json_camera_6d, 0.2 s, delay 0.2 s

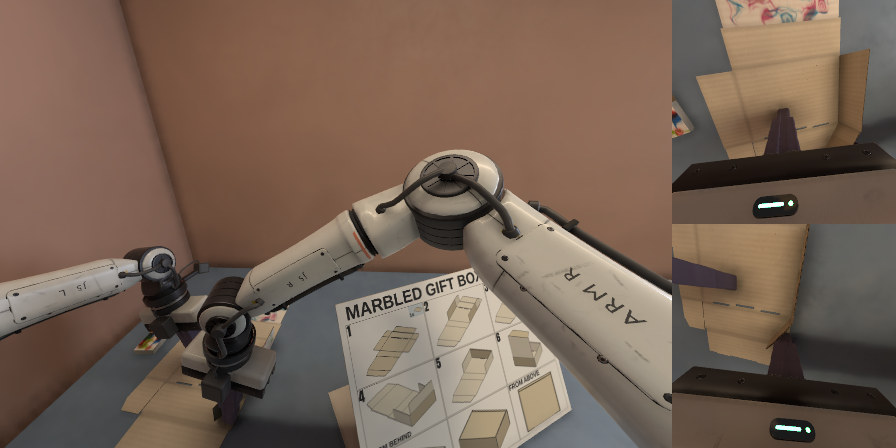R -190 340 404, -19 89 41, 97 24 -8, 0. L -288 309 499, 20 91 35, 97 -13 -22, 0. Base. Camera 492, 0 -92 -38
{"right": {"position": [-0.190, 0.340, 0.404], "rotation": [0.165, -0.382, 0.909, 0.968, 0.238, -0.075], "gripper": 0.000}, "left": {"position": [-0.288, 0.309, 0.499], "rotation": [0.158, -0.383, 0.910, 0.967, -0.129, -0.222], "gripper": 0.000}, "base": [0.000, 0.000, 0.000]}

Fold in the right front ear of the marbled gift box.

{"right": {"position": [-0.216, 0.323, 0.442], "rotation": [0.165, -0.380, 0.910, 0.954, 0.297, -0.049], "gripper": 0.000}, "left": {"position": [-0.287, 0.311, 0.499], "rotation": [0.158, -0.381, 0.911, 0.966, -0.132, -0.223], "gripper": 0.000}, "base": [0.000, 0.000, 0.000]}
